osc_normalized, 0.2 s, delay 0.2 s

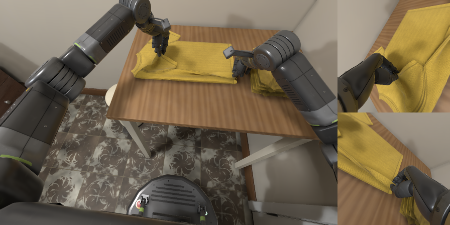R 578 -193 35, 0 0 -100, 100 0 0, 0, tips 17 49 120, 16 62 126, 4 54 123, -12 52 122, -27 54 109. L 672 112 42, -11 6 -99, -86 50 12, 0, tips 14 -40 125, 22 -51 126, 4 -50 126, -12 -47 122, -28 -49 109. Base. Camera 141 8 476, 48 7 -87, 12 -99 -2

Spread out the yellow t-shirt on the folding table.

[0.006, -0.005, -0.011, 0.000, 0.000, 0.000, 1.00, 0.000, 0.000, 0.000, 0.000, 0.000, 0.000, 0.000, 0.000, 0.000, 0.000, 0.000, 0.000, 0.000, 0.000, 0.000, 0.060, 0.022, -0.022, -0.007, -0.020, -0.001, 1.00, 0.000, 0.000, 0.000, 0.000, 0.000, 0.000, 0.000, 0.000, 0.000, 0.000, 0.000, 0.000, 0.000, 0.000, 0.000, 0.000, 0.000, 0.000]
